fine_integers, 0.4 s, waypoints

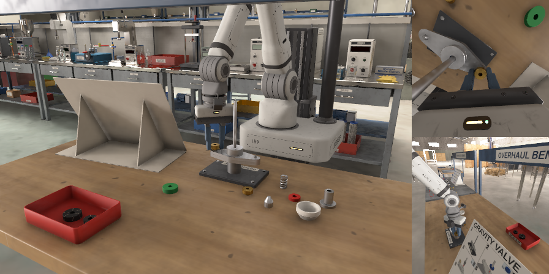R 459 -50 84, 0 0 -100, 66 -75 0, 27. Base. Camera 1275 421 420, -81 -50 -31, -52 85 -1
45872,-5030,8394,-29410,-10995,31,2734,0,0,0

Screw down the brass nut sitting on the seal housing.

45882,-5028,8373,-29414,-10993,33,4155,20,3,-3
